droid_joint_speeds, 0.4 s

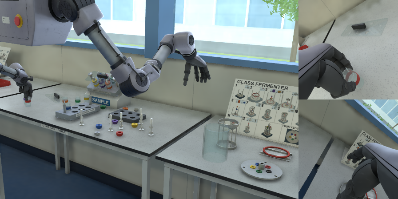R joints 18 28 105 24 -85 11, 550 -419 1103, 0 0 -100, 100 -9 0, 96, tips 15 -12 123, 26 105 124, 5 106 125, -16 106 122, -40 102 103. L joints -17 44 77 17 -33 48, 349 639 862, 0 0 -100, -79 -61 0, 24, tips 14 -27 124, 22 -66 125, 5 -67 125, -11 -40 62, -27 -38 57. Torso joints 609. Base. Camera -751 -1150 1425, 77 58 -27, 61 -79 3

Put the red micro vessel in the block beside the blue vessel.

[0.00, 0.00, 0.00, 0.00, 0.00, 0.00, 0.00, 0.000, 0.000, 0.000, 0.000, 0.000, 0.000, 0.000, 0.000, 0.000, 0.000, 0.000, 0.000, 0.000, 0.000, 0.000, -0.02, -0.19, 0.53, -0.38, -0.49, 0.24, 0.90, -0.005, 0.023, 0.020, 0.000, -0.012, 0.008, 0.000, -0.011, 0.008, 0.000, -0.003, -0.009, 0.000, 0.000, -0.007, 0.000, 0.000, 0.000, 0.000]
